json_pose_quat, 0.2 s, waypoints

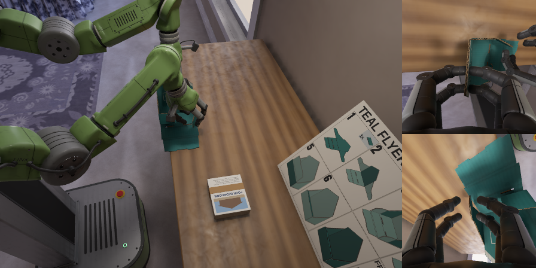R 503 29 819, 29 11 -95, -79 59 -18, 29, tips 19 -23 147, 18 23 147, -18 22 146, -18 -23 146. L 476 163 861, -2 -16 -99, -13 -98 16, 0, tips 18 5 129, 18 -9 129, -18 -9 129, -18 6 127. Base. Camera 369 -500 1406, 19 60 -78, 96 -28 1
{"right": {"position": [0.503, 0.029, 0.819], "rotation": [0.156, -0.454, 0.877, -0.021], "gripper": 0.029, "thumb": [0.019, -0.023, 0.147], "index": [0.018, 0.023, 0.147], "middle": [-0.018, 0.022, 0.146], "ring": [-0.018, -0.023, 0.146]}, "left": {"position": [0.476, 0.163, 0.861], "rotation": [0.080, 0.995, -0.067, -0.002], "gripper": 0.000, "thumb": [0.018, 0.005, 0.129], "index": [0.018, -0.009, 0.129], "middle": [-0.018, -0.009, 0.129], "ring": [-0.018, 0.006, 0.127]}, "base": [0.000, 0.000, 0.000]}

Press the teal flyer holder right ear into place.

{"right": {"position": [0.503, 0.028, 0.790], "rotation": [0.153, -0.460, 0.874, -0.021], "thumb": [0.019, -0.022, 0.147], "middle": [-0.018, 0.023, 0.145], "ring": [-0.018, -0.023, 0.147]}, "left": {"position": [0.475, 0.163, 0.857], "rotation": [0.078, 0.995, -0.067, -0.005], "thumb": [0.019, -0.008, 0.119], "index": [0.018, 0.011, 0.116], "middle": [-0.017, 0.013, 0.113], "ring": [-0.018, -0.010, 0.116]}}
